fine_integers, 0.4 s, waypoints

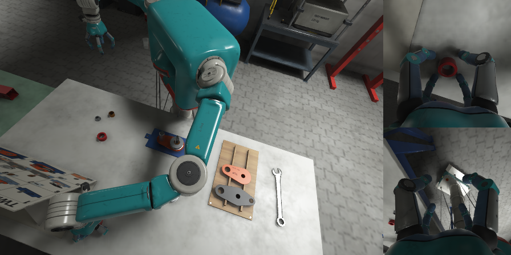R 334 -301 133, 0 0 -100, -98 21 0, 77, tips 0 -45 123, 45 0 123, 0 45 123, -45 0 123. L 536 463 14, 0 0 -100, -84 -54 0, 59, tips 0 36 123, 36 0 123, 0 -36 123, -36 0 123. Base. Camera 362 624 703, -34 -46 -82, -89 44 13
33401,-30102,13318,-19702,24418,45,7681,0,-4527,12334,4495,0,12264,0,4494,12271,-4525,0,12344,53598,46256,1395,27578,-14996,9,5902,0,3611,12292,3634,0,12281,0,-3631,12297,-3616,0,12316,0,0,0

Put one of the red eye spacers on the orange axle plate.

33389,-30105,13321,-19701,24417,44,7688,0,-4526,12339,4528,0,12267,0,4527,12273,-4516,0,12351,53596,46272,1414,27582,-14994,10,2927,0,1996,12303,2018,0,12295,0,-2015,12310,-2001,0,12330,-18,0,2
